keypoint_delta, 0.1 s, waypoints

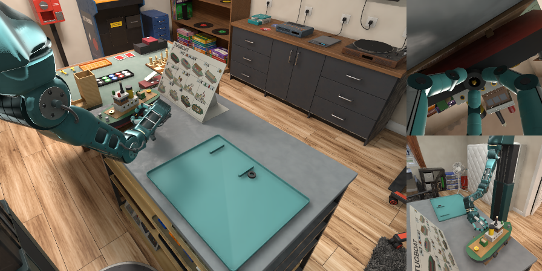R -311 679 994, -78 31 55, -51 -82 -26, 25, tips 0 -20 152, 18 10 152, -19 11 152. Base. Camera 1586, 0 63 78, 100 0 0

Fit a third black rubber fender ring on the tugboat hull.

R497503501494488497509512504t500506498i492496497m508495497 B500500500
